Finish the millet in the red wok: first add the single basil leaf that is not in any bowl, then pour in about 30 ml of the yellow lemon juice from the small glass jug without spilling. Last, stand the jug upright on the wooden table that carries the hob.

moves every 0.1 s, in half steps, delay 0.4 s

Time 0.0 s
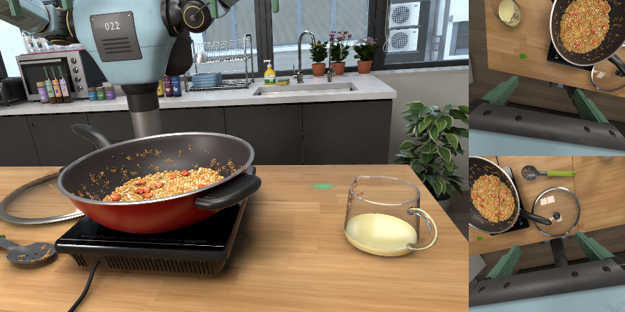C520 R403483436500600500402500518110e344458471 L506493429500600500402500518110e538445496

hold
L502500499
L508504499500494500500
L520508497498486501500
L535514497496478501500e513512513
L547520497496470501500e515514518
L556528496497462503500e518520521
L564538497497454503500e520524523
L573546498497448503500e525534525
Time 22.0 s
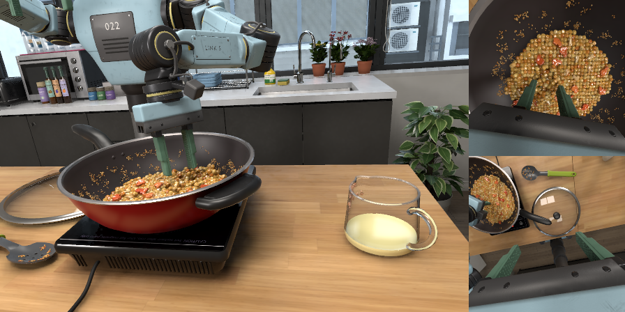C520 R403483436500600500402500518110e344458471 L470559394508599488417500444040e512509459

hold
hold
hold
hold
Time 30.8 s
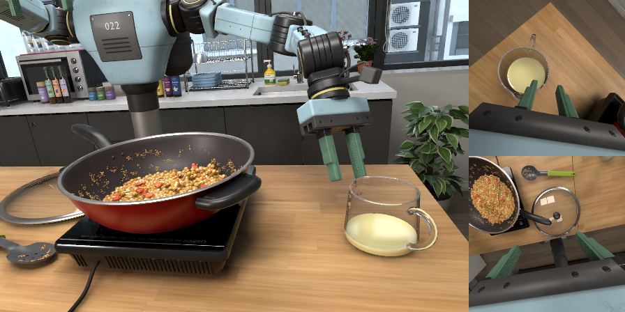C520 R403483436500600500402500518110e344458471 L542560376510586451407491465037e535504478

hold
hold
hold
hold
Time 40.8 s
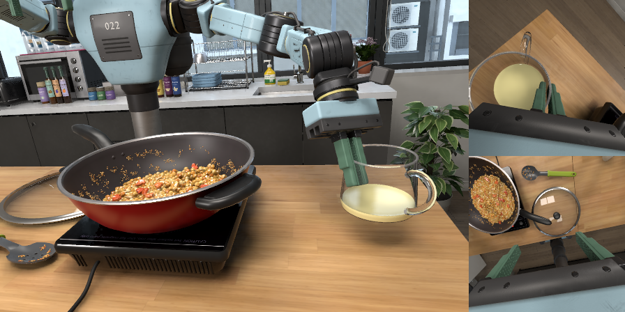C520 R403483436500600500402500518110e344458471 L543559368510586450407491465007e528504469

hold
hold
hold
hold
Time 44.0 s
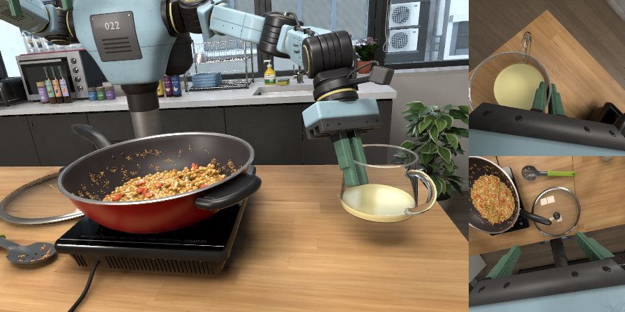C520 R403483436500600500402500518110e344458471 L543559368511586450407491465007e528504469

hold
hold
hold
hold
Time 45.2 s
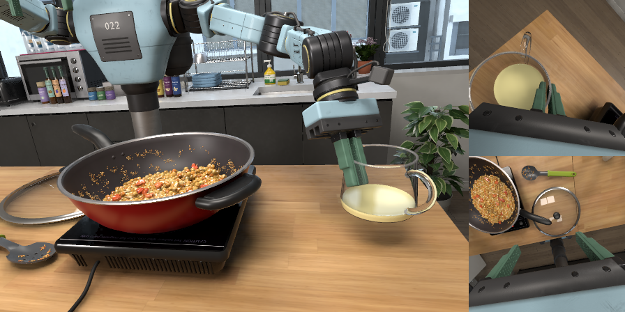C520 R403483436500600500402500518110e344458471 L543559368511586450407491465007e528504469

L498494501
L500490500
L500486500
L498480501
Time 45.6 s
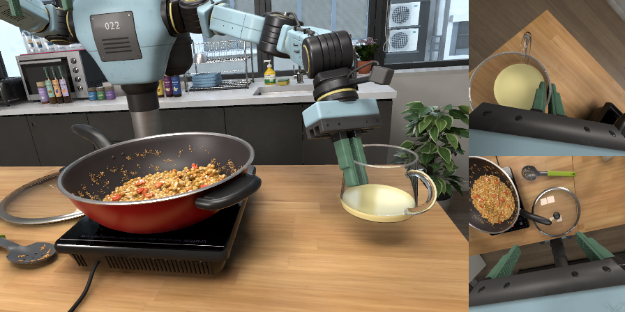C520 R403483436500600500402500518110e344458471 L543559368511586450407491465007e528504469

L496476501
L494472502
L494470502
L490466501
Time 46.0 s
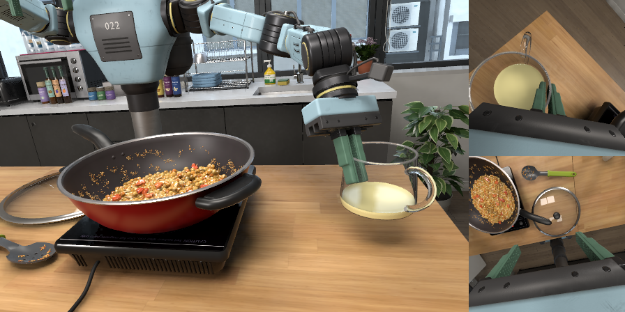C520 R403483436500600500402500518110e344458471 L543558368511586450407491465007e528504469

L487462500
L483460499500502500500
L480460498500504500500
L476460498499504498500
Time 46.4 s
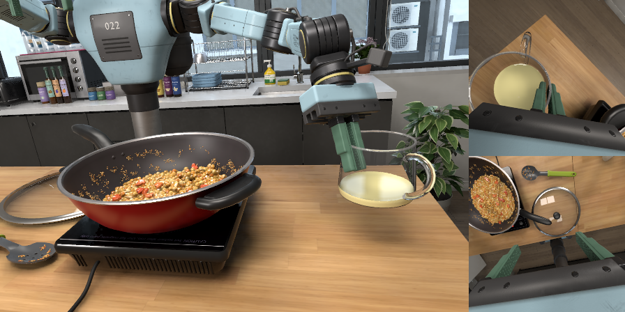C520 R403483436500600500402500518110e344458471 L542552369511586450407491465007e529502470

L470458499499506498500
L466462499500506500500
L463464498500508500500
L459468497502508499500
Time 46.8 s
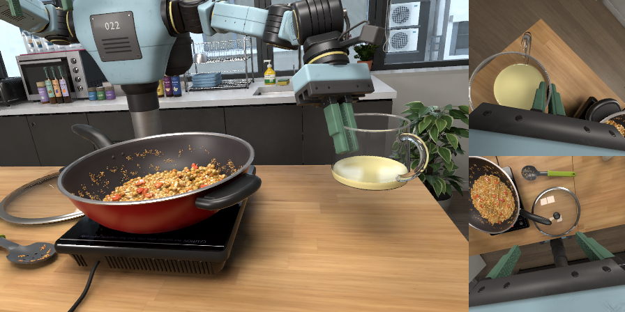C520 R403483436500600500402500518110e344458471 L539544368510586450406491466007e530499470

L455470498502510499500
L451472498499510498500
L449474500499510498500
L447478499500510500500e496488495
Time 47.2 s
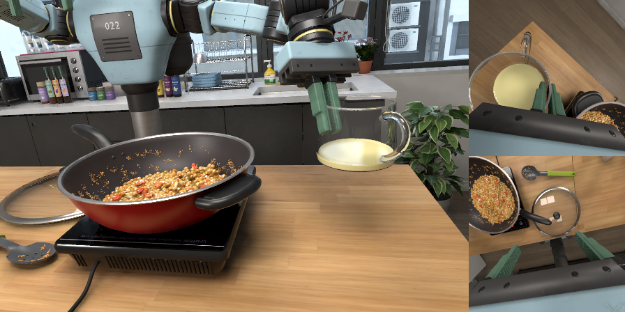C520 R403483436500600500402500518110e344458471 L532536368508586450405491471007e530497470

L445478500500512500500e492492490
L442480498500512500500e490494491
L440484497500512500500e485500488
L442486496499512498500e485498486
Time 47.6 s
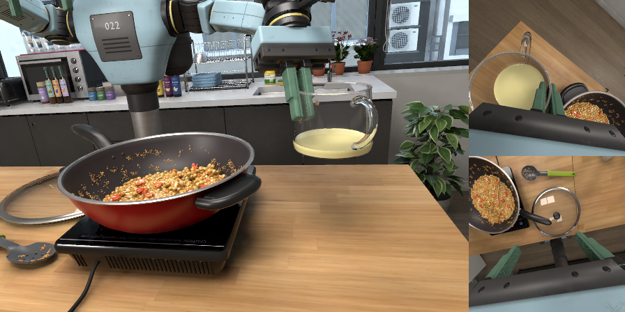C520 R403483436500600500402500518110e344458471 L521530368504586449403492477007e529496468

L441490499499512498500
L438490498500512500500
L438490498500512500500
L436492498497512499500
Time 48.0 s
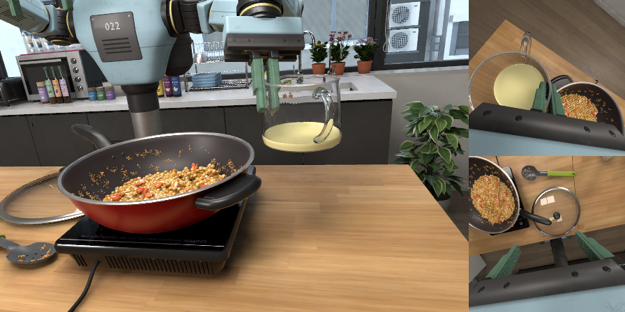C520 R403483436500600500402500518110e344458471 L509527367499586449401491486007e527495466

L438494498495512497500
L438496498494512500500
L437498496494512500500
L439500495491510499500
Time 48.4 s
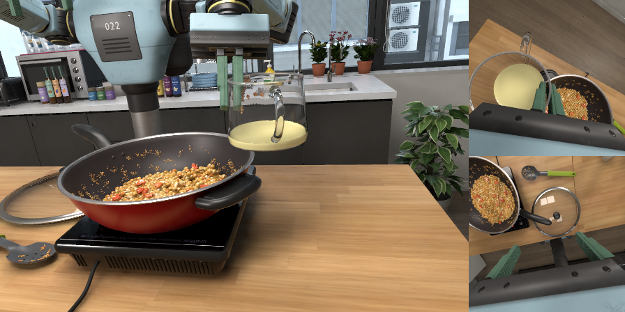C520 R403483436500600500402500518110e344458471 L495525366495586450401491495007e523495463

L441498495489510499500
L442500496490510501500
L444500496487510500500
L446502495487508500500
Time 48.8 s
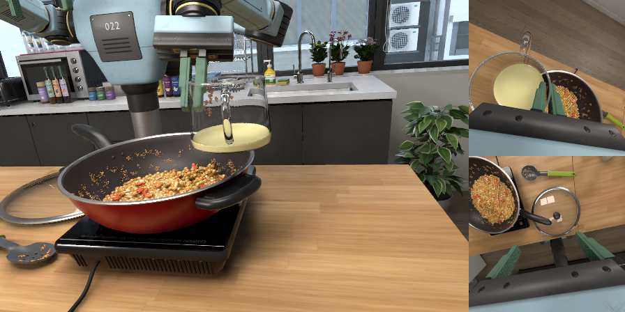C520 R403483436500600500402500518110e344458471 L482524366490584447400491504007e519496460

L447502495485508501500
L452502495485506501500e493506498
L456502496486506503500
L462500494484504503500
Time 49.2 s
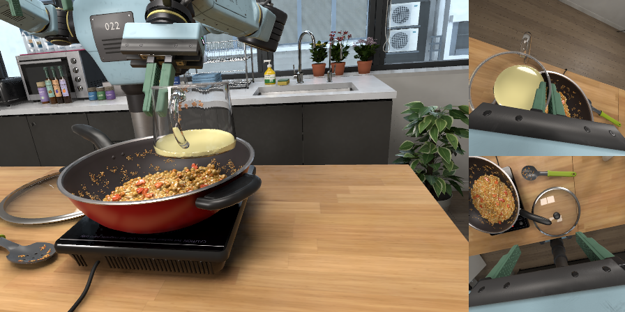C520 R403483436500600500402500518110e344458471 L469525365486579441401491512007e516499458

L467502496482504502500
L473500496482502502500
L478502497484500501500
L482500498482500502500
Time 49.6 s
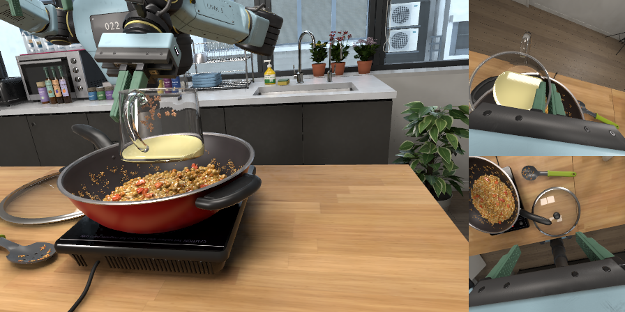C520 R403483436500600500402500518110e344458471 L458525363481572434402491518007e513501457

L485500499482500502500
L491498499482500504500
L494498500482500504500
L497496499482500502500
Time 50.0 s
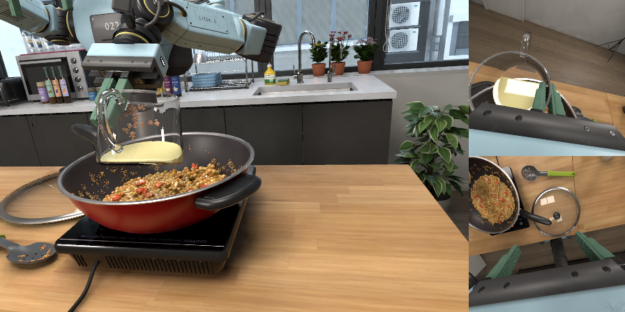C520 R403483436500600500402500518110e344458471 L452526362479563425403492521007e513505458

L498496501482500502500
L499496503482500502500
L499494503482500502500
L499494503484500501500
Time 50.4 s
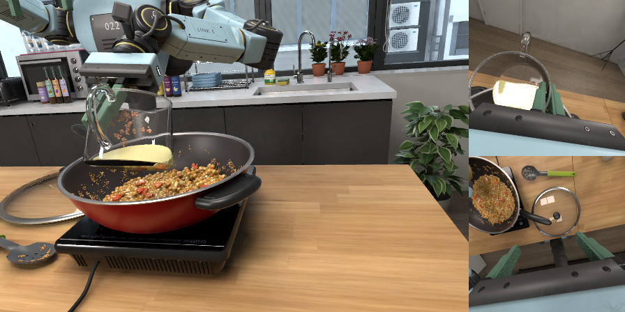C520 R403483436500600500402500518110e344458471 L450526362477552417403492522007e514509460

L499496503484500501500
L499496503484500503500
L499496504486500503500
L499496504485500501500
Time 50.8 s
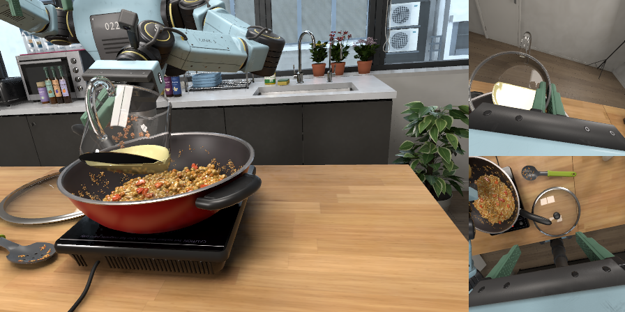C520 R403483436500600500402500518110e344458471 L449526362476539411403493523007e515513463

L501494504485500501500
L499496504488500502500
L501496504490500501500
L501496502490500501500e503508508
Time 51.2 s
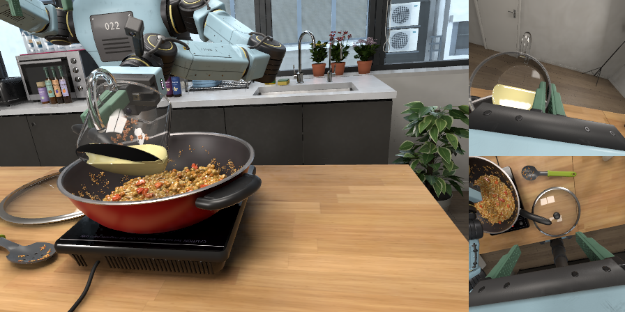C520 R403483436500600500402500518110e344458471 L449525362475529408403494524007e516517465

L501498502490500501500
L501498502492500501500
L501498502494500500500
hold
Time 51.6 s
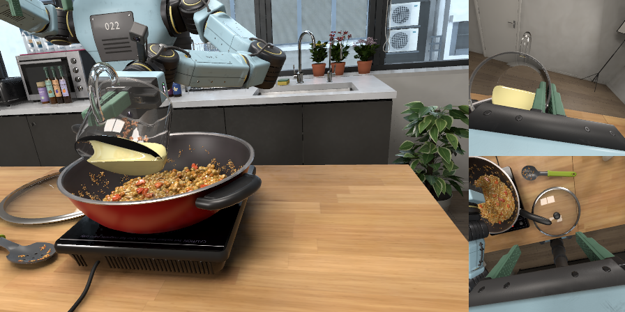C520 R403483436500600500402500518110e344458471 L449524363475520405403494524007e516521467

L500498500497500499500
hold
hold
hold
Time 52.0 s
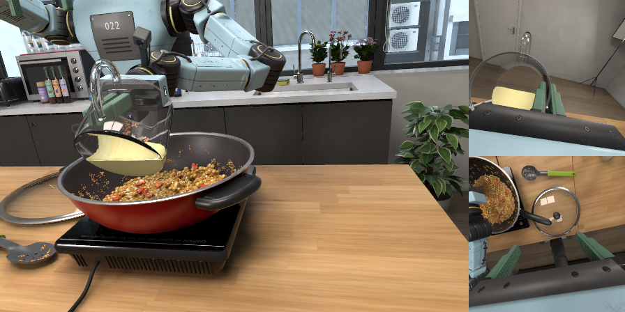C520 R403483436500600500402500518110e344458471 L449524363475515404403495525007e516523469

hold
hold
hold
hold
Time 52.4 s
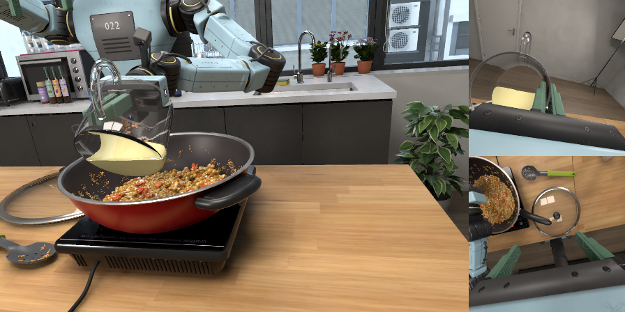C520 R403483436500600500402500518110e344458471 L449524363475514404403495525007e516523469

hold
hold
hold
hold
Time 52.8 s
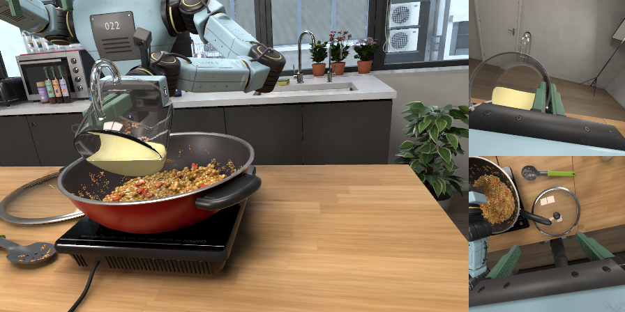C520 R403483436500600500402500518110e344458471 L449524363475514404403495525007e516523469

hold
hold
hold
hold
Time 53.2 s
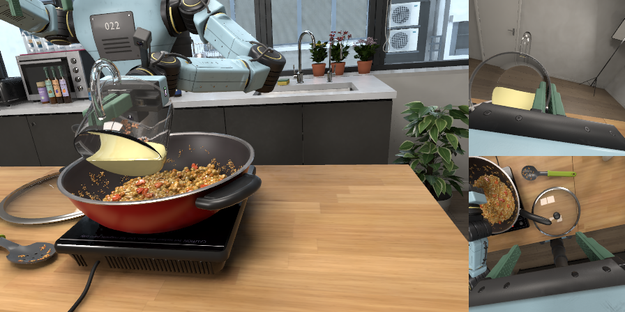C520 R403483436500600500402500518110e344458471 L449524363475514404403495525007e516523469

hold
hold
hold
hold
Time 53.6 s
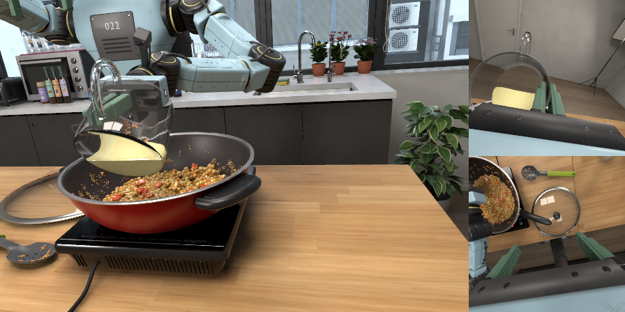C520 R403483436500600500402500518110e344458471 L449524363475514404403495525007e516523469

hold
hold
hold
hold
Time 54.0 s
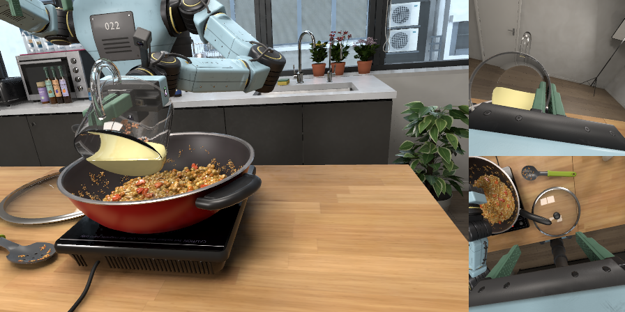C520 R403483436500600500402500518110e344458471 L449524363475514404403495525007e516523469

hold
hold
hold
hold
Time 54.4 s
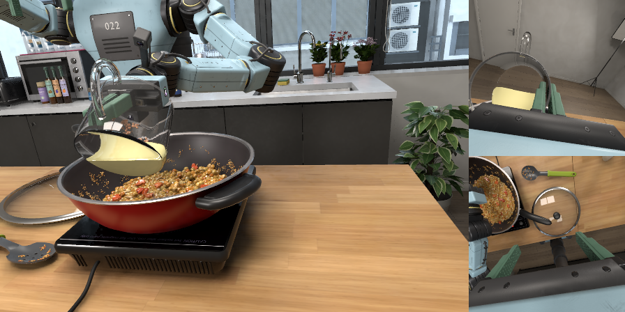C520 R403483436500600500402500518110e344458471 L449524363475514404403495525007e516523469

hold
hold
hold
hold
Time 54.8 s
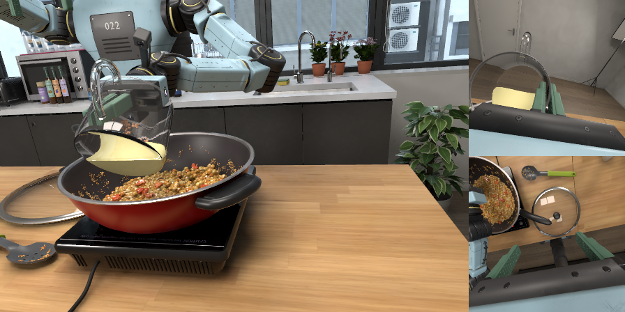C520 R403483436500600500402500518110e344458471 L449524363475514404403495525007e516523469

hold
hold
hold
hold
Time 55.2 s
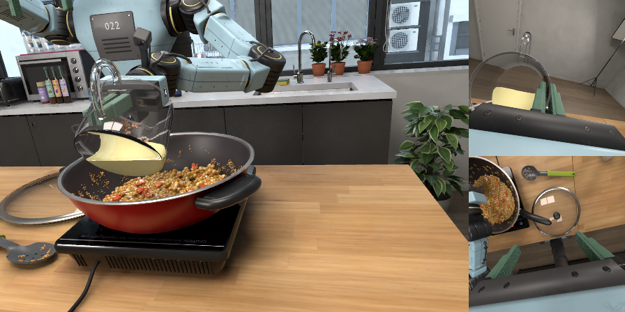C520 R403483436500600500402500518110e344458471 L449524363475514404403495525007e516523469

hold
hold
hold
hold
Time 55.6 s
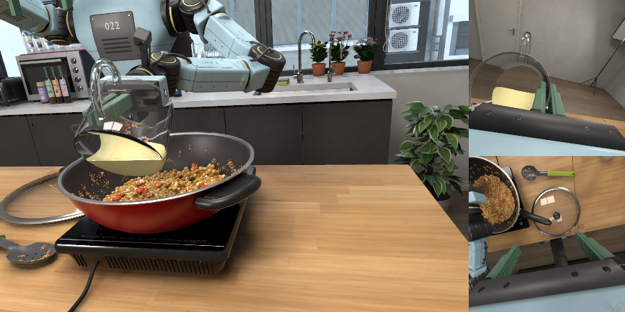C520 R403483436500600500402500518110e344458471 L449524363475514404403495525007e516523469

hold
hold
hold
hold
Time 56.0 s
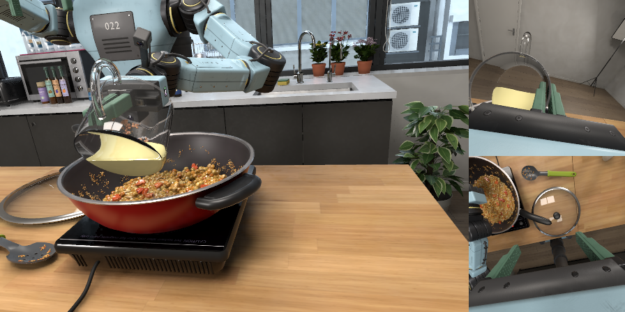C520 R403483436500600500402500518110e344458471 L449524363475514404403495525007e516523469

hold
hold
hold
hold
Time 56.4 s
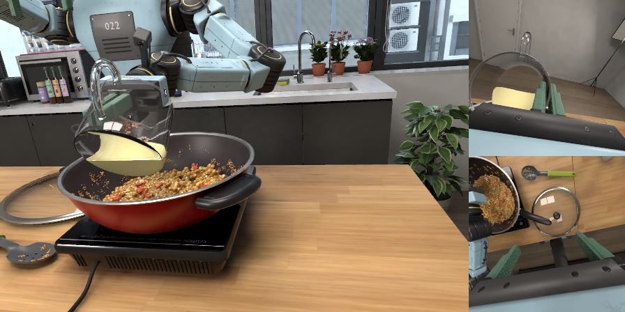C520 R403483436500600500402500518110e344458471 L449524363475514404403495525007e516523469

L501498502
L501498502496500499500
hold
L499500503496500501500
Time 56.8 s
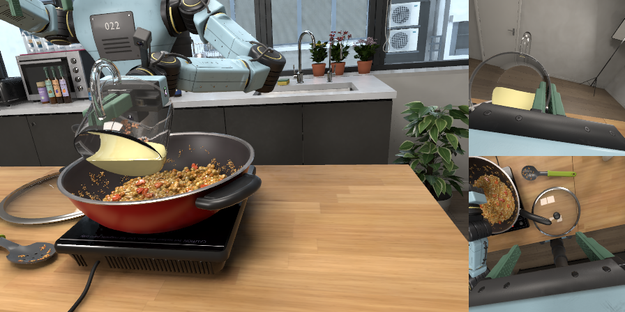C520 R403483436500600500402500518110e344458471 L449524363475514404403495525007e516523469

L499498503494500502500
L499498503494500500500
L501496502492500501500
L501498504492500501500
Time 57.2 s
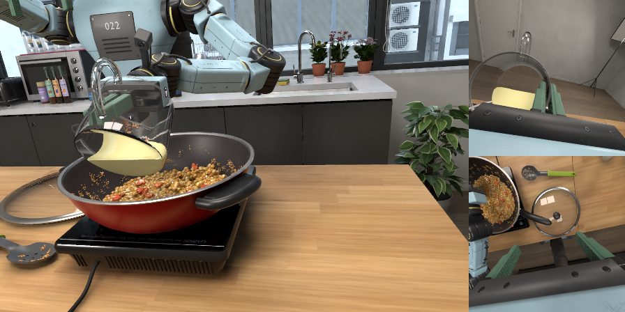C520 R403483436500600500402500518110e344458471 L449524364475512404403495525007e516524469

L501498504491500499500
L499496504492500501500
L499498504492500501500
L501496502492500501500
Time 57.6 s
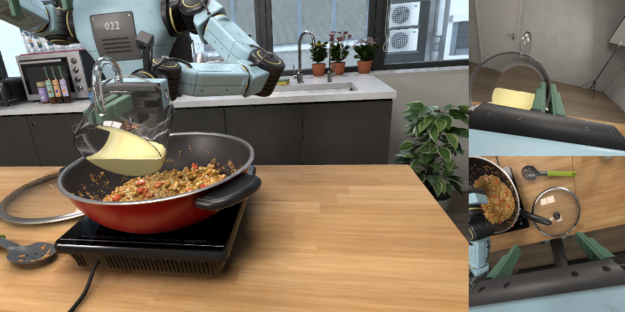C520 R403483436500600500402500518110e344458471 L449524364475508404403495525007e515526471

L501498502492500501500
L501498502492500501500
L501498502494500500500
L501498502496500499500
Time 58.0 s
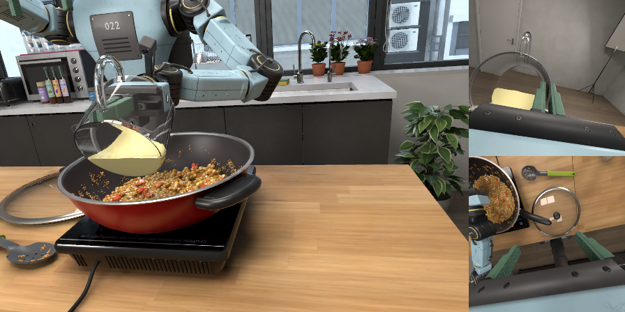C520 R403483436500600500402500518110e344458471 L449524365474503403403496525007e514529472

L501498502496500499500
hold
hold
hold
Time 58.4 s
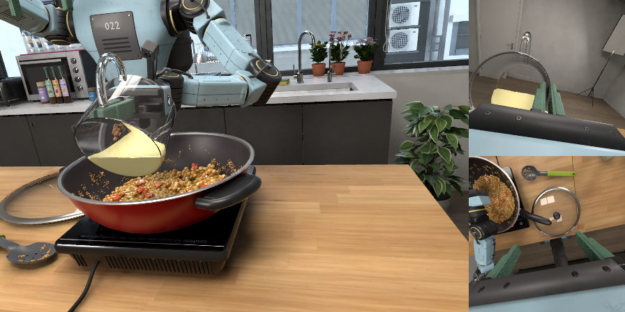C520 R403483436500600500402500518110e344458471 L450524365474498403403496526007e513532474

hold
hold
hold
hold
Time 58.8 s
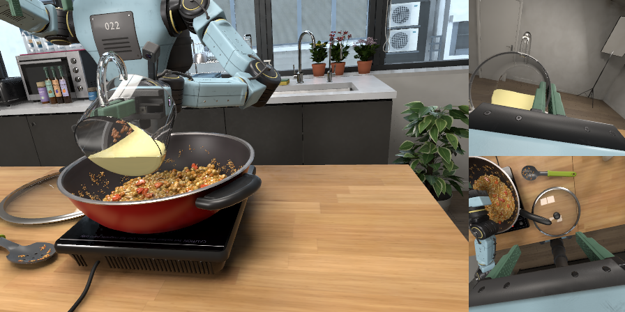C520 R403483436500600500402500518110e344458471 L450524365474496403403496526007e513533475

hold
hold
hold
hold
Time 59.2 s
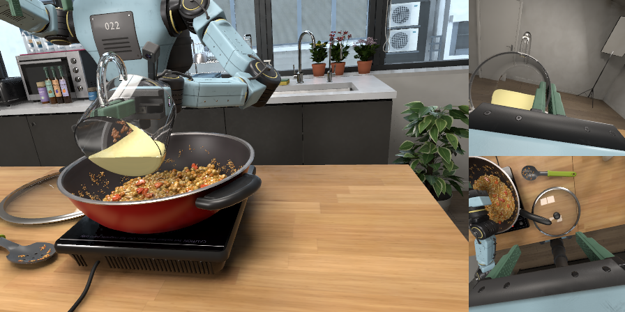C520 R403483436500600500402500518110e344458471 L450524365474496403403496526007e513533475

hold
hold
hold
hold
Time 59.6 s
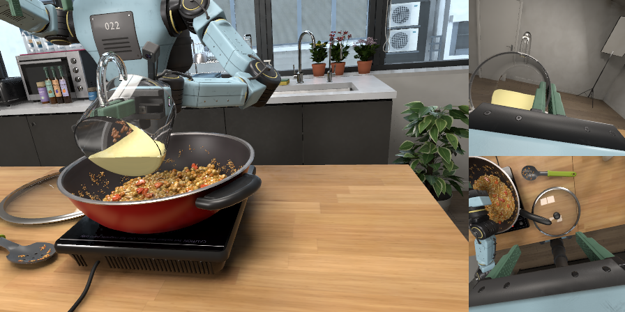C520 R403483436500600500402500518110e344458471 L450524365474496403403496526007e513533475

hold
hold
hold
hold
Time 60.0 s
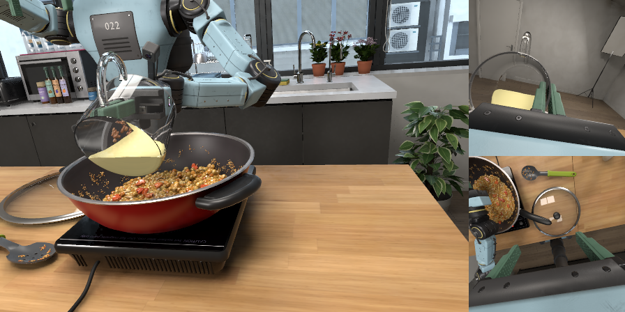C520 R403483436500600500402500518110e344458471 L450524365474496403403496526007e513533475

hold
hold
hold
hold
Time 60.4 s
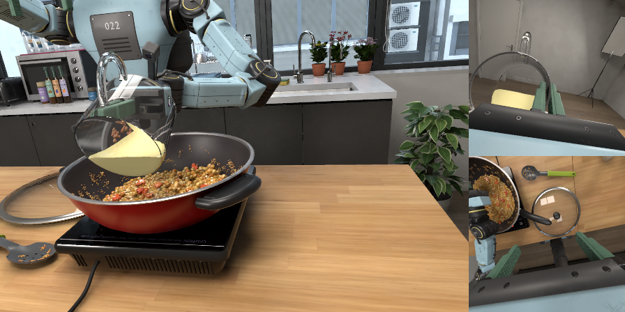C520 R403483436500600500402500518110e344458471 L450524365474496403403496526007e513533475

hold
hold
hold
hold
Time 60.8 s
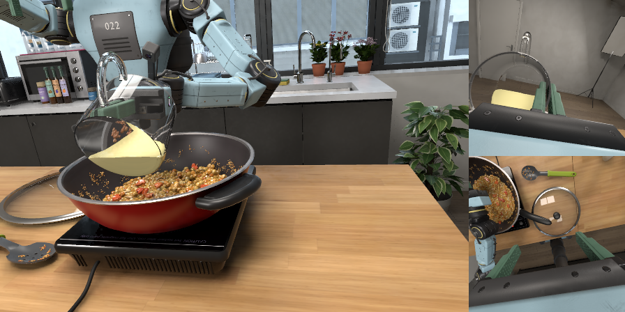C520 R403483436500600500402500518110e344458471 L450524365474496403403496526007e513533475

hold
hold
hold
hold
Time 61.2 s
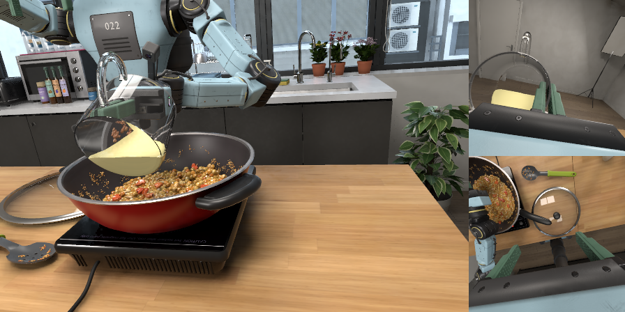C520 R403483436500600500402500518110e344458471 L450524365474496403403496526007e513533475

hold
hold
hold
hold
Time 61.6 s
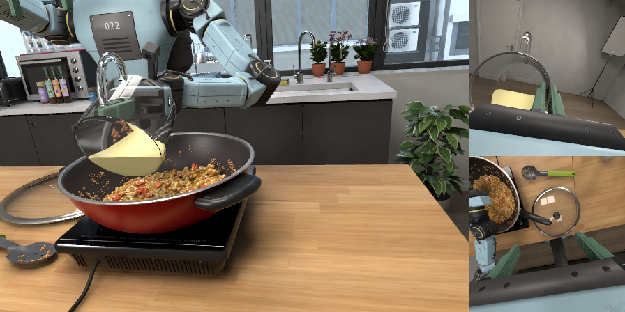C520 R403483436500600500402500518110e344458471 L450524365474496403403496526007e513533475

hold
hold
hold
hold
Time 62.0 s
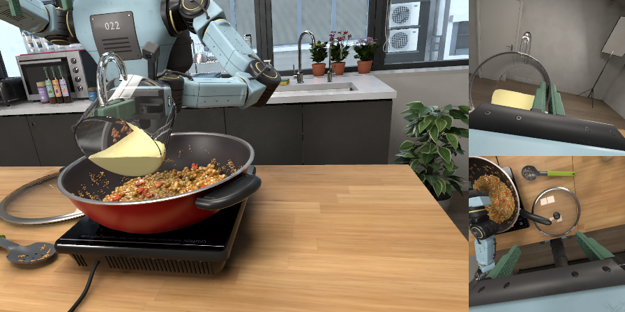C520 R403483436500600500402500518110e344458471 L450524365474496403403496526007e513533475

hold
hold
hold
hold
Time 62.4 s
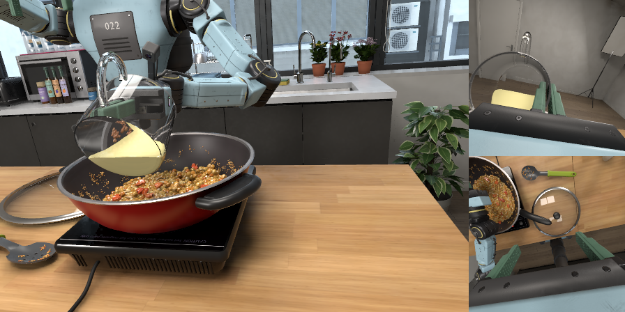C520 R403483436500600500402500518110e344458471 L450524365474496403403496526007e513533475

hold
hold
hold
hold
